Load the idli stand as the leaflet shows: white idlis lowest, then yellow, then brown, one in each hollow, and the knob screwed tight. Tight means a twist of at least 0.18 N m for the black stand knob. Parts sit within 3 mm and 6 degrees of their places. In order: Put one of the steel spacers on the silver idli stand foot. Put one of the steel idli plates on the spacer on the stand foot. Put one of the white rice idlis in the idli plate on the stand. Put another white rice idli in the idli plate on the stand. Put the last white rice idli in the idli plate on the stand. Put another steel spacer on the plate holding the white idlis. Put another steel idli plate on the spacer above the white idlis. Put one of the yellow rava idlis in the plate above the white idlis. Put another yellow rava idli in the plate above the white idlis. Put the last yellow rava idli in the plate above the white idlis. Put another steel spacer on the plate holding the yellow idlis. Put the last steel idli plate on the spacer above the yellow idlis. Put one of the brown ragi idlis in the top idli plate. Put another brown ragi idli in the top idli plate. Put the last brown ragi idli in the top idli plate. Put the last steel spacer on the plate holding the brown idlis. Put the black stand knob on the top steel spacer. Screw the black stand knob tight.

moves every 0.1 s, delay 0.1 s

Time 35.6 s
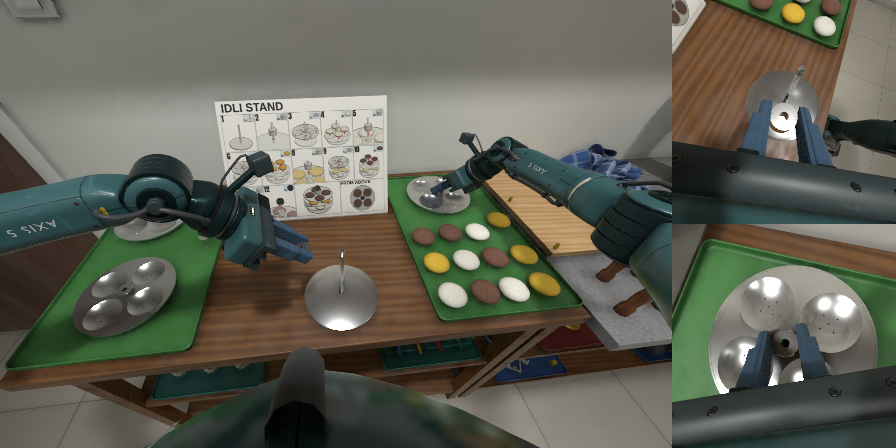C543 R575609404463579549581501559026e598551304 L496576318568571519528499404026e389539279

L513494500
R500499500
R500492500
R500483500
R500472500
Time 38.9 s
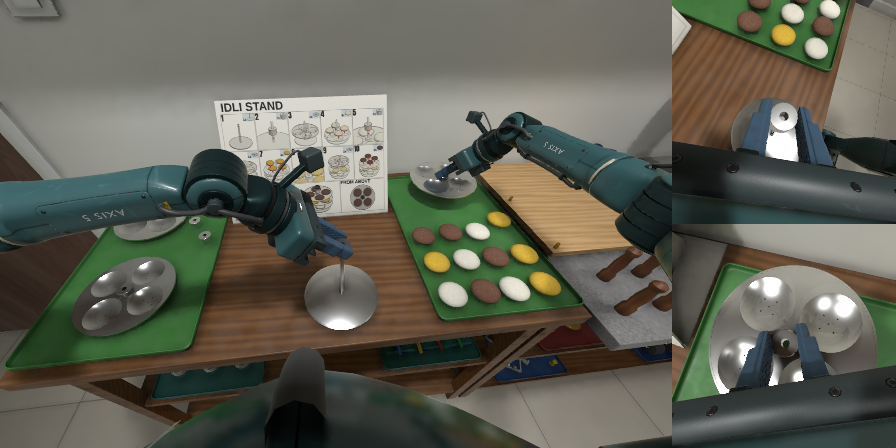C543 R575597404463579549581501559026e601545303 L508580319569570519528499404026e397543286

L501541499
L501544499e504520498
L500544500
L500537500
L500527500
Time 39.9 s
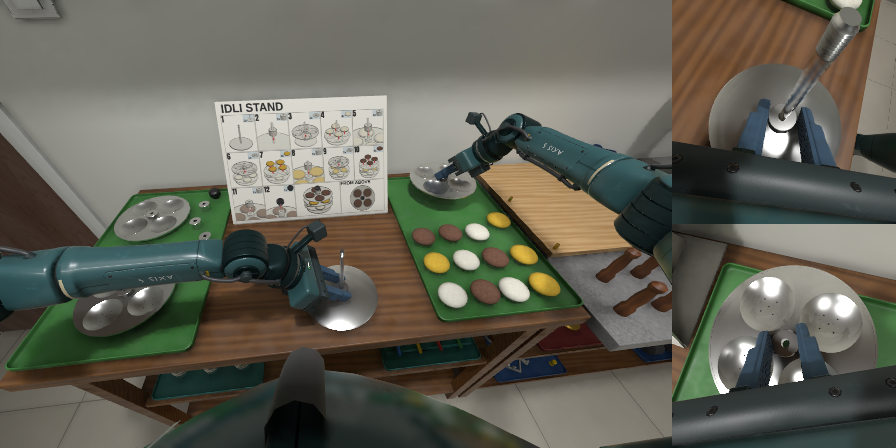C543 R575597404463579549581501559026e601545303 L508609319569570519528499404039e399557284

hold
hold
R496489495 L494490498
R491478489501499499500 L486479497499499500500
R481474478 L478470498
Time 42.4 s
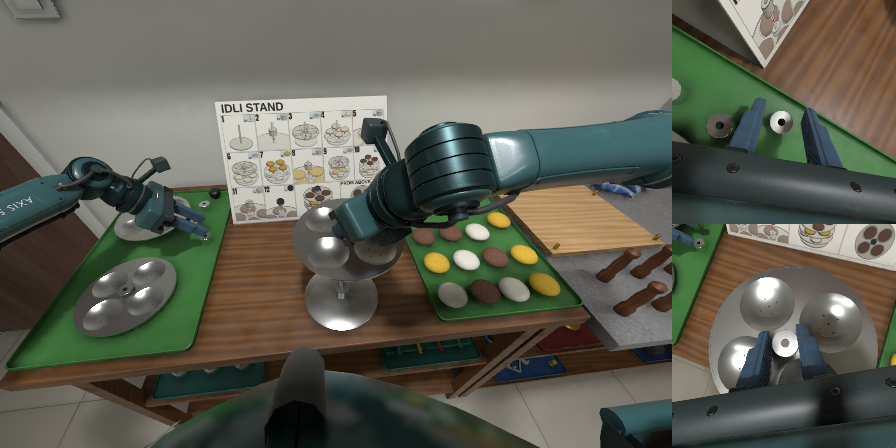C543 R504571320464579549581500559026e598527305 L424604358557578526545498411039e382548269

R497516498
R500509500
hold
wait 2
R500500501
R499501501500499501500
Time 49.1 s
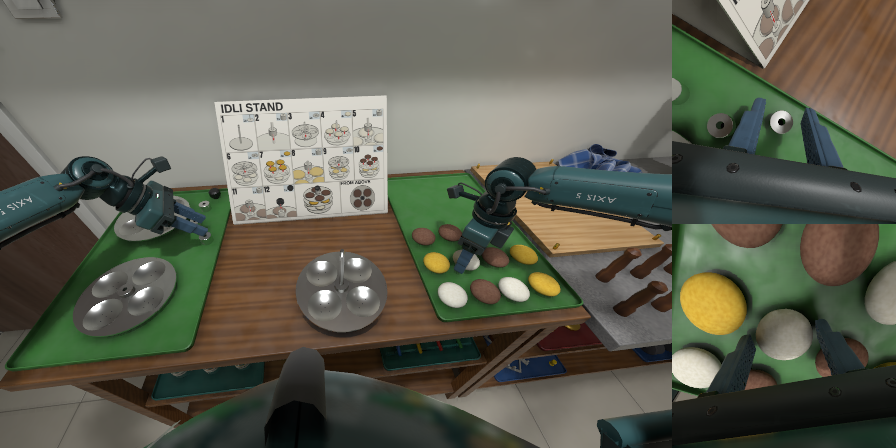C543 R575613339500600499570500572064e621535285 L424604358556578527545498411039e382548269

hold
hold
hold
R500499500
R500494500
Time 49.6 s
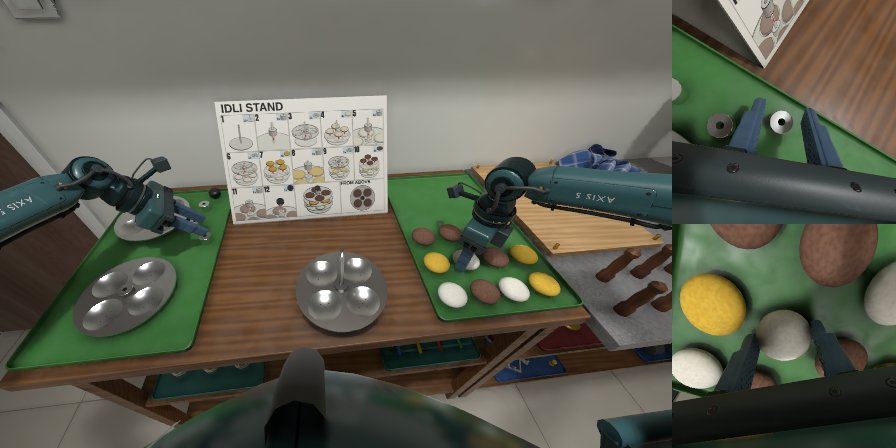C543 R576613340500600499570501572054e621535285 L424604358556578526545498411039e382548269

R500487500
R500478500
R500473500
R501482500
hold
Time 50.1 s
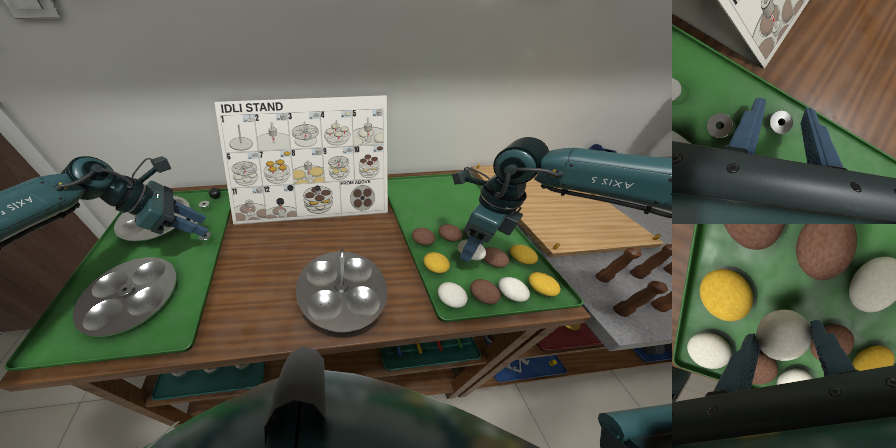C543 R576603340500600499570500572054e622532283 L424604358556578527545498411039e382548269

R500500500
hold
R498499500
R487498498500504500500
R474498495500508500500
R462497493500511500500e486494517
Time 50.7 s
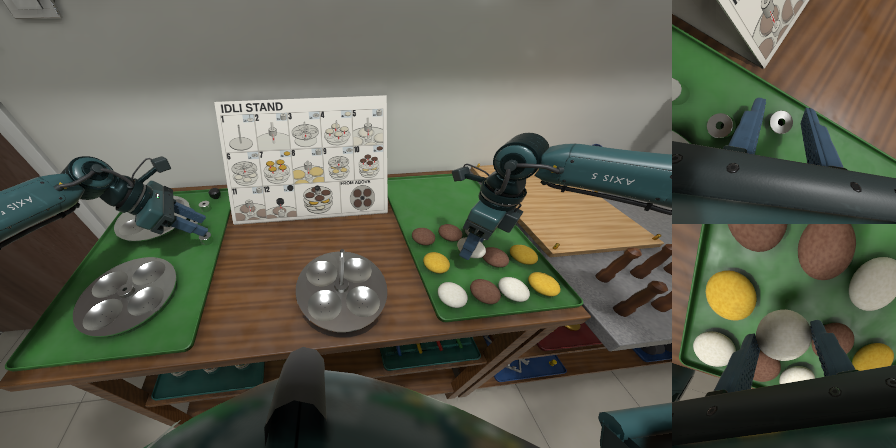C543 R573602339500600499571501570054e622532284 L424604358556578526545498411039e382548269

R455497493500514500500 Le500498501
R452496492500516500500
R450496491500517500500
R448496491500516500500
R447495492500516501500
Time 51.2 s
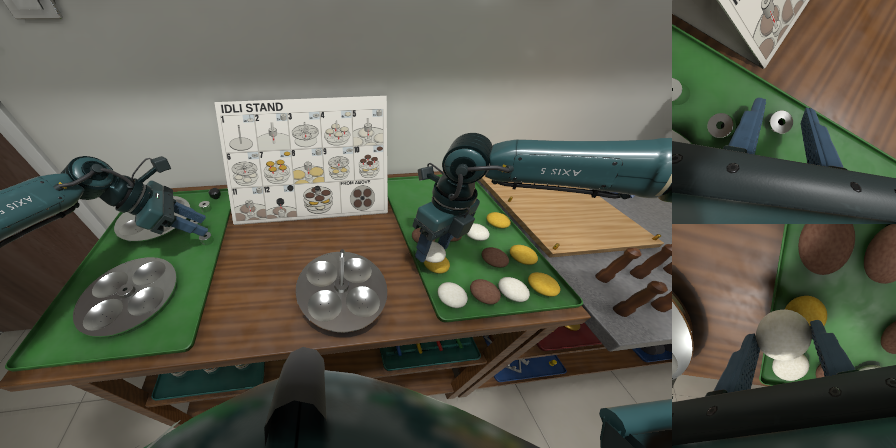C543 R549601335501600499587500548054e611529296 L424604358556578527545498411039e382547269

R448496491500517501500
R450497490500517500500
R452502491500515500500
R457508492500513500500
R471514495500509500500
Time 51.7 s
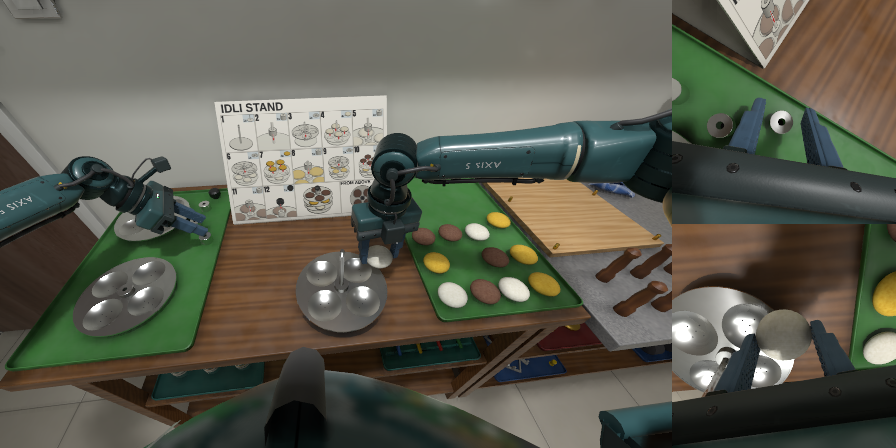C543 R518600329500600499598500518054e587529311 L424604358556578526545498411039e382547269

R485516498500505501500
R495510499
hold
hold
hold
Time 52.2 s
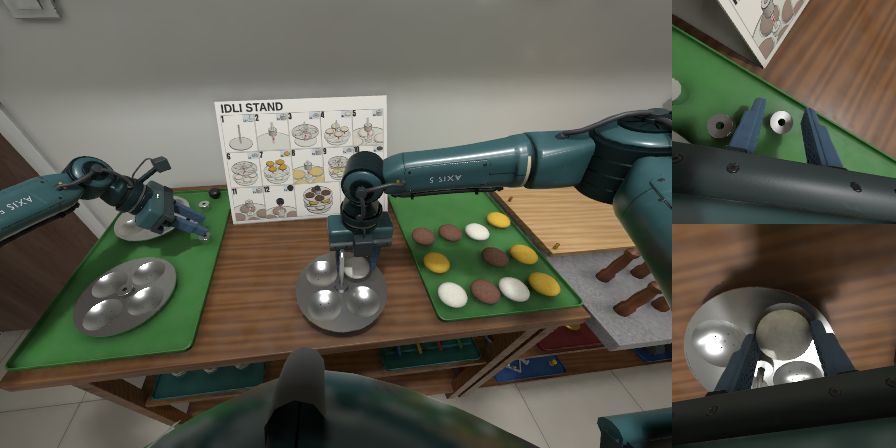C543 R512605328500600499599501511054e584532312 L424604358556578527545498411039e382547269

R501503501
R501504501
R501503500
R500501500501500500505
hold
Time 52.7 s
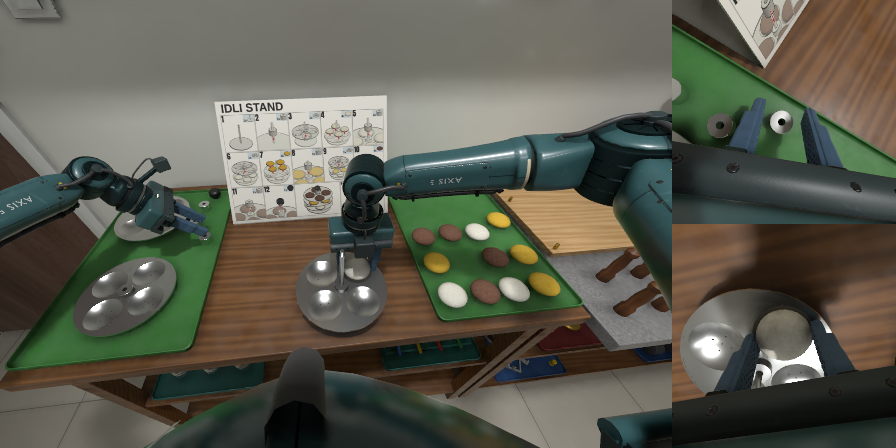C543 R512606329500600499599501511056e584532312 L424604358556578526545498411039e382547269

hold
hold
R501499501
R506491503500499500500
R513484506500497500500
R525485511500493500500
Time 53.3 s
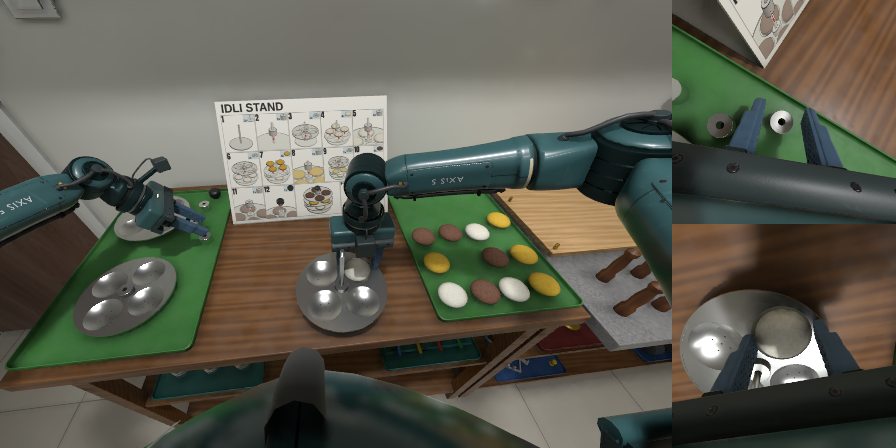C543 R514604330499600500599501512059e587531311 L424604358556578526545498411039e382547269

R536490517500490500500
R544495519499489500500
R548499519499488500505
R548501519500488500500e527499483
R548501520500488499500
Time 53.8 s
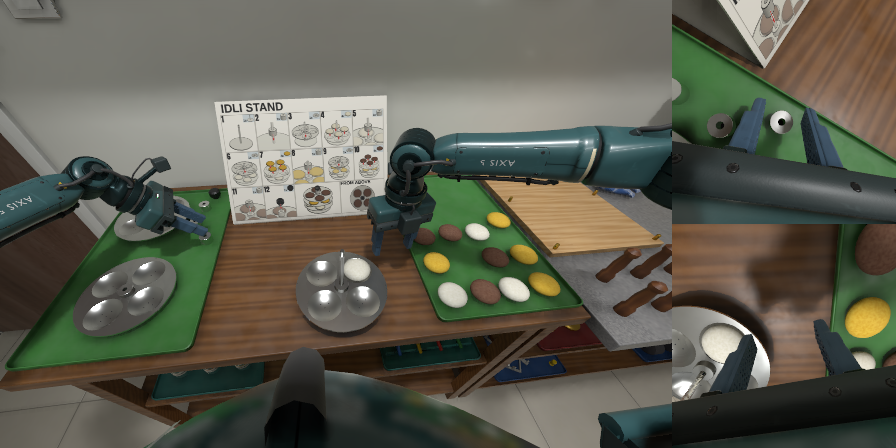C543 R533600338499600499596501529065e600530305 L424604358556578527545498411039e382547269

R547500520500488499500
R547499520500488500500
R546500520501488500500
R546501520501488500500
R546501519500488499500
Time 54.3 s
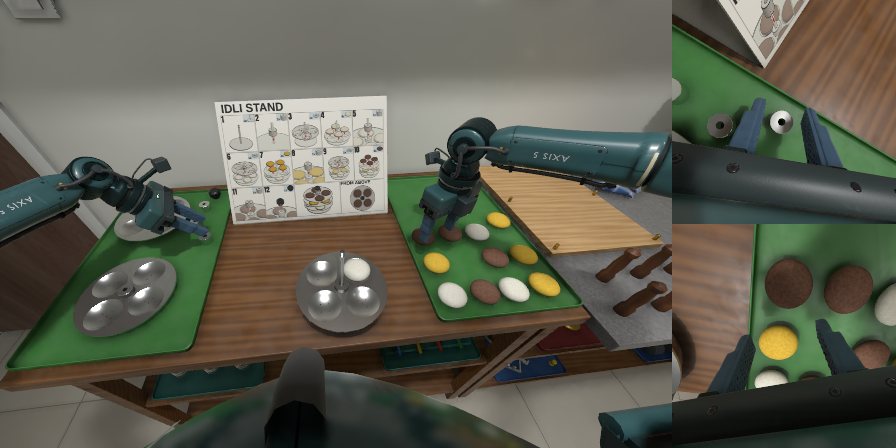C543 R562600350500600499585501552064e613531295 L424604358556578527545498411039e382547269

R546501519500488499500
R544503519500489500500
R542505517500489500500
R532508513501491500500e501502499
R522510510501494500500e499502501
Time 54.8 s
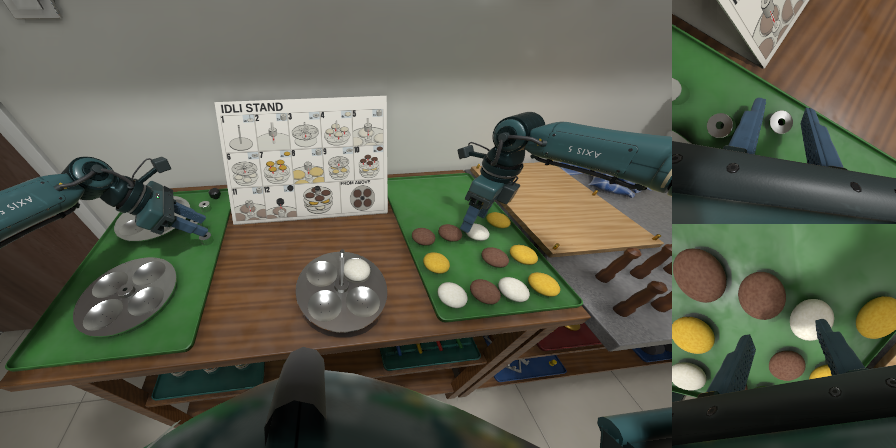C543 R586602360500600499572501569064e615533293 L424604358556578526545498411039e382547269

R511507506e498500502
Re499501502
hold
R500500499500500499500
hold
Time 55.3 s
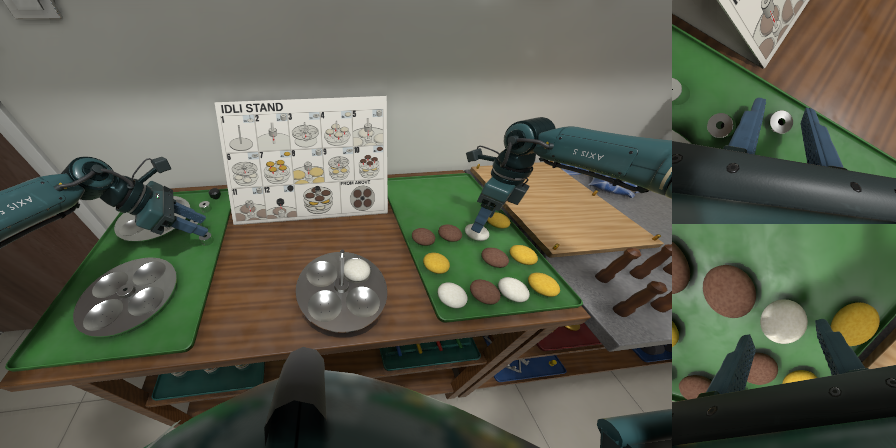C543 R590605362500600499569501572064e614534293 L424604358556578527545498411039e382548269

R500501500
R500508501
R500516501
R500518500
R500516499
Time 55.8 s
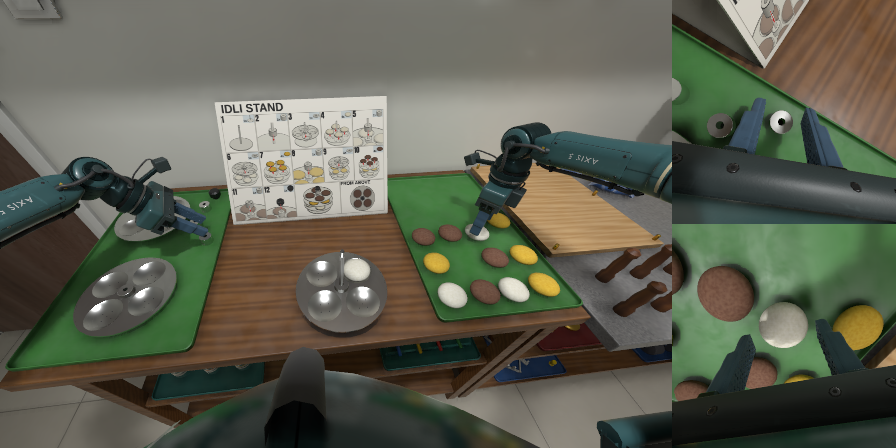C543 R591609362501600499569500572064e614536294 L424604358556578526545498411039e382548269

R500511499
R500506499
R500502500
hold
R500500500500500500488
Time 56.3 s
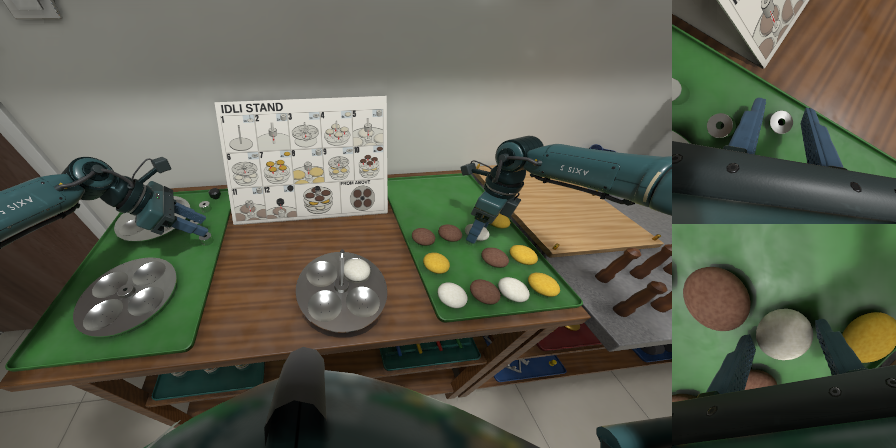C543 R591613362501600499569500572064e613537294 L424604358556578526545498411039e382547269

hold
hold
hold
R500499500
R500494501
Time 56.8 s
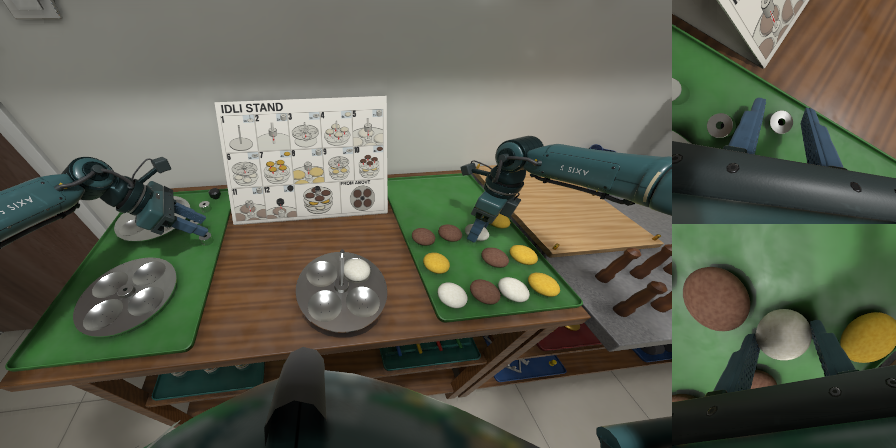C543 R590613362501600499569500572055e613537294 L424604358556578526545498411039e382547269

R500488501
R500479501
R500474500
R500483500
hold
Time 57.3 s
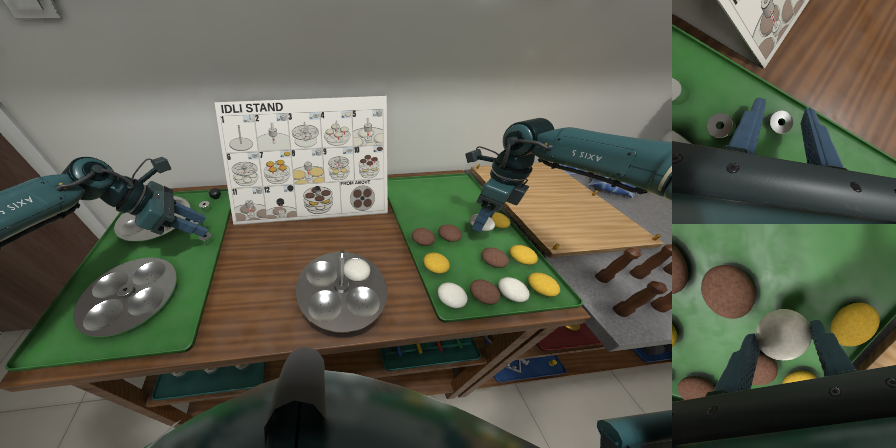C543 R591604362500600499569500572055e615534293 L424604358556578527545498411039e382548269

hold
R489495496500497500500
R476489491500494500500
R464485488500491500500
R456483486500489500500
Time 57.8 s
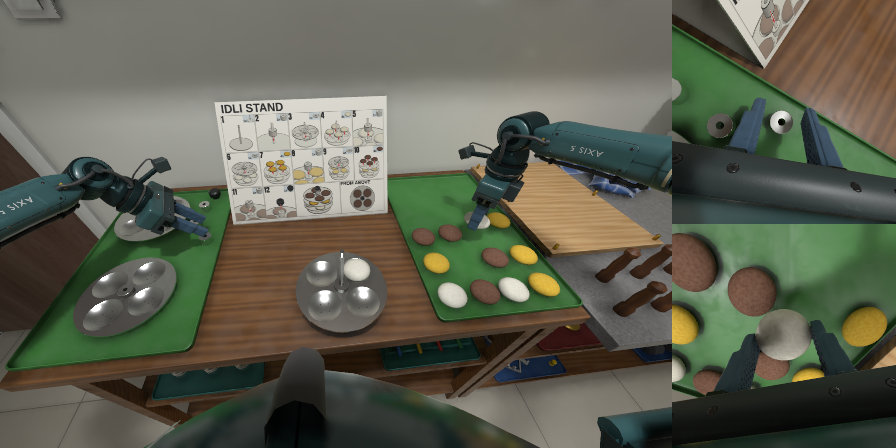C543 R581600359501600500563500578055e614532293 L424604358556578526545498411039e382548269

R454481484499488500500e493490506
R454480483499488500500e491486507
R455481483500488500500
R454481483500488501500
R454482482499488501500
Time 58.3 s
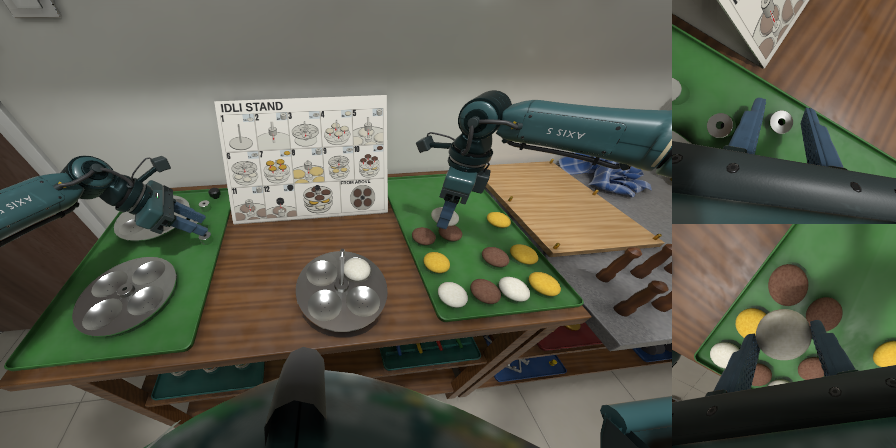C543 R556589349501600500544500590055e609526297 L424603358556578526545498411039e382547269

R454483481499488500500
R453483481500488500500
R453482482500488500500
R453483482500488500500
R452483482500487501500e470487514
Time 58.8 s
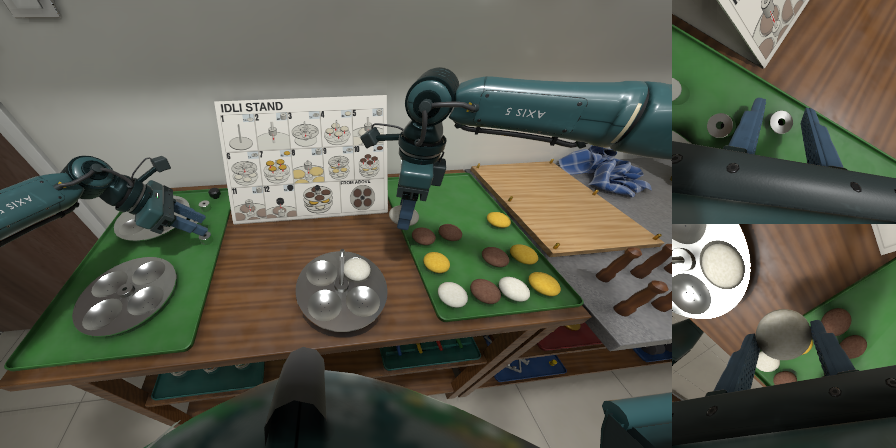C543 R533580340501600500524500597055e600522304 L424603358556578526545498411039e382547269

R453482482500488501500
R454482483500488500500
R453485483499488500500
R452491483499488500500
R459508486500489500500
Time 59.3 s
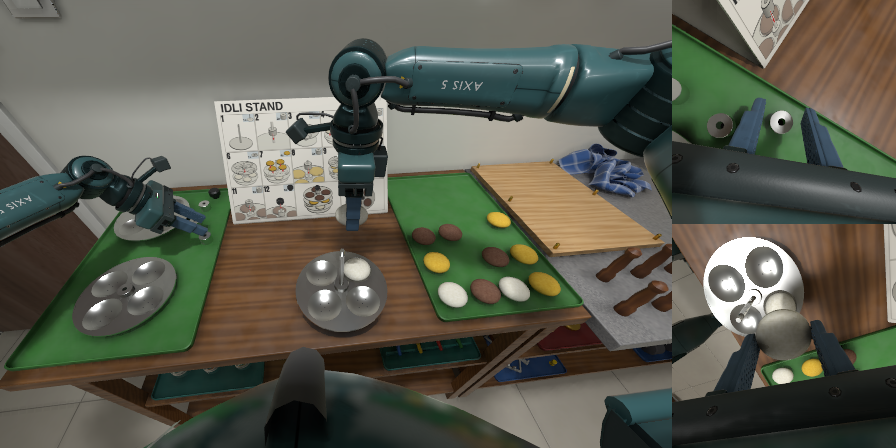C543 R504571329501600499498501600055e576516312 L424603358556578526545498411039e382547269

R469527490500492501500
R483542494500495501500
R494550496e494521505
R498551497
R499547499
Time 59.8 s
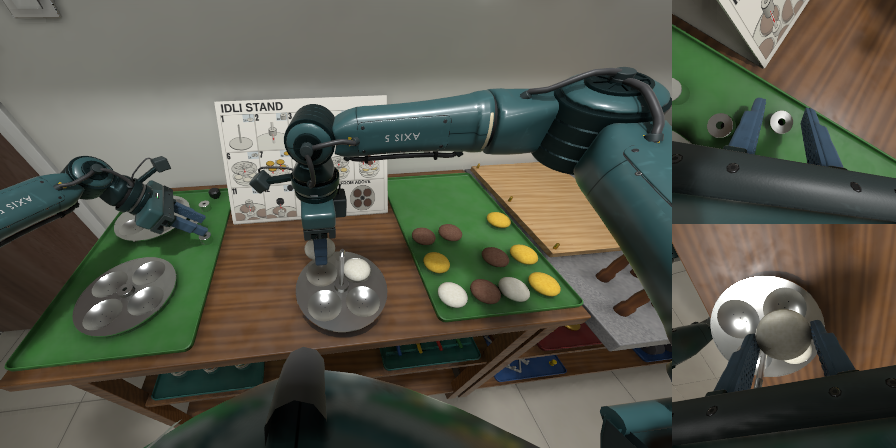C543 R495593325501600499489501599055e568526315 L424604358556578527545498411039e382547269

R500537501
R501524501
R501511500
R500503500
hold
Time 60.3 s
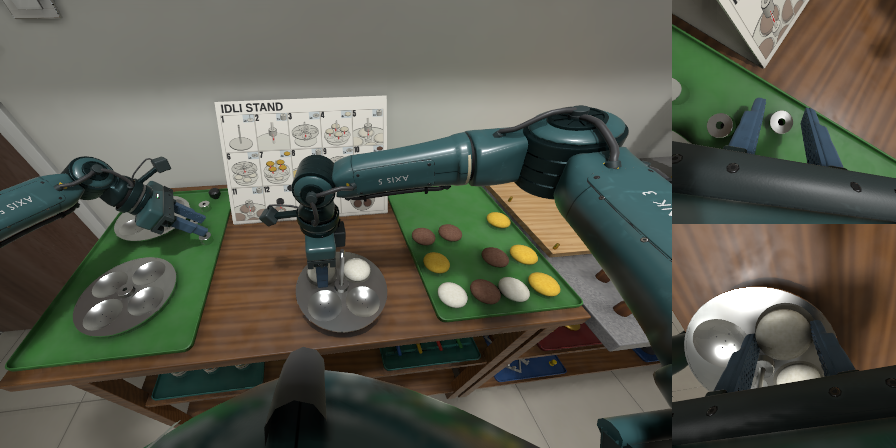C543 R495605326501600500489501599055e567532316 L424604358556578526545498411039e382547269

hold
R501502500
R501504501
hold
R500501500500500500505
R500501500
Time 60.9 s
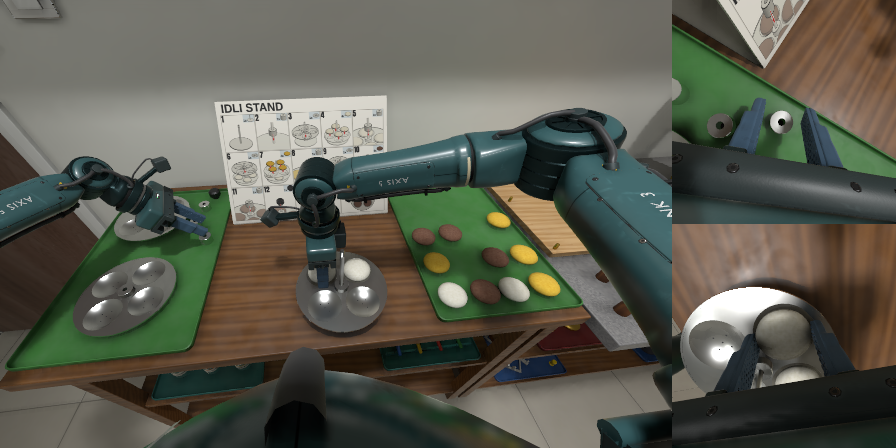C543 R495606326501600500489501599055e567533316 L424604358556578526545498411039e382547269

hold
hold
R500498500
R500488500
R501475501
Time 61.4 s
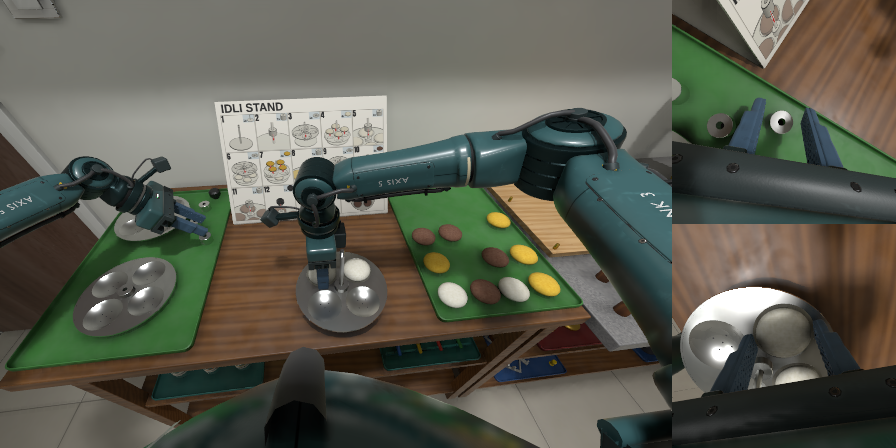C543 R495604326501600500489501599060e567532316 L424604358556578526545498411039e382547269

R500462501
R499454500
R500450499
R505450498500501500500
R518458498500504502500
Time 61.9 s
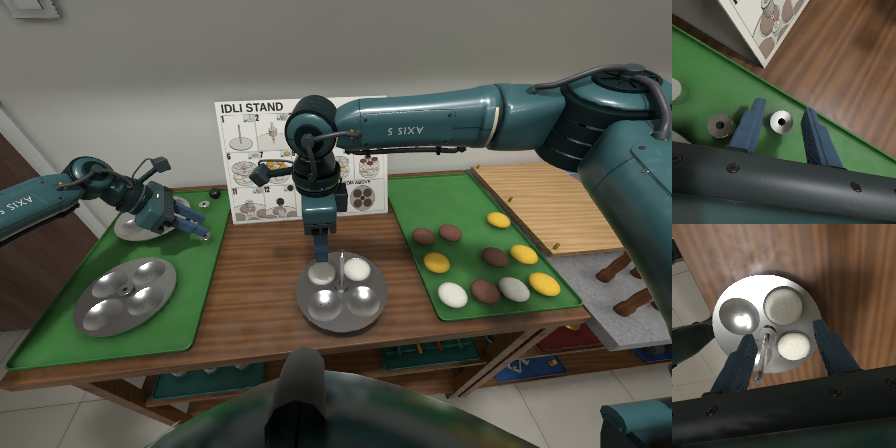C543 R496579326501600500490500599060e570520314 L424604358556578526545498411039e382547269

R532471497499507504504e538485488
R542491497499509505500
R546508496500509505500
R547516496500509506500
R547518497500510506500
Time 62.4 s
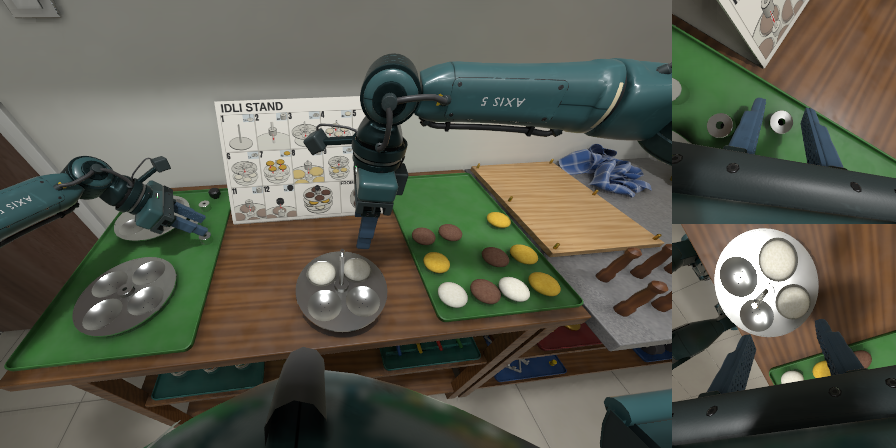C543 R518575324490600500506500600064e596520305 L424603358556578526545498411039e382547269

R546518497500510505500
R545518497500509505500
R546517498501509505500
R547517499501510505500
R547517500501510505500
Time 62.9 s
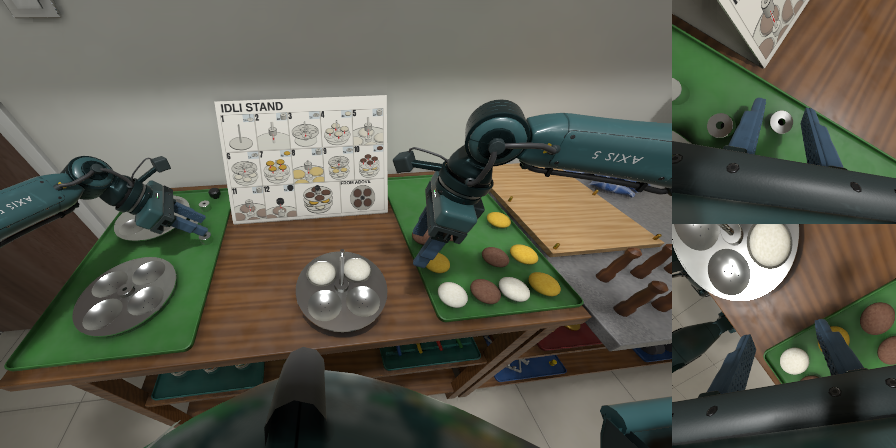C543 R544585323480598504524501597064e621529285 L424603358556578526545498411039e382547269

R547518500502510505500
R547517498502509506500
R547516497502509505500
R548517497502510505500
R547517497502510505500
